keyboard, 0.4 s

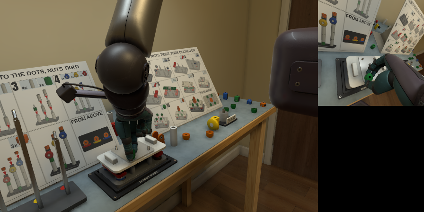R -81 252 440, -1 100 0, -5 0 100, 14, tips 15 31 124, 23 61 125, 6 60 124, -10 41 57, -21 41 51. Base. Camera 329, -2 31 95, 100 6 0

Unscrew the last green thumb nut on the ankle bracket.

> a2 w1 q47 x13 thumb -1 -6 3 index 1 3 2 middle 0 3 2 ring -1 3 -1
